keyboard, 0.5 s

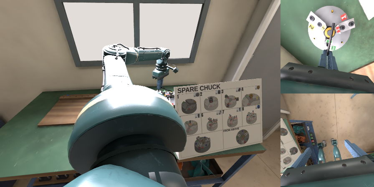R 451 156 -81, 0 100 0, 18 0 -98, 110. L 126 370 632, 0 100 0, -69 0 -72, 6. Base. Head 80 34. Camera 488, 0 56 83, 100 0 0

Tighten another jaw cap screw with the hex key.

L> d5 r14 s7 q10 x5
